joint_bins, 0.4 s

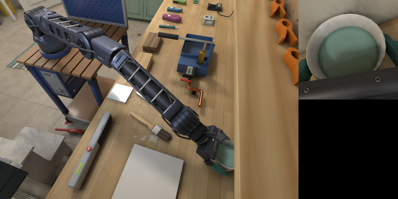R joints -68 77 -12 26 46 27 139, 603 1041 30, 14 82 -56, 99 -17 0, 110. Camera 872 833 637, -58 -19 -79, -30 95 -1

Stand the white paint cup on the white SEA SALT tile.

128 128 128 127 128 129 129 195
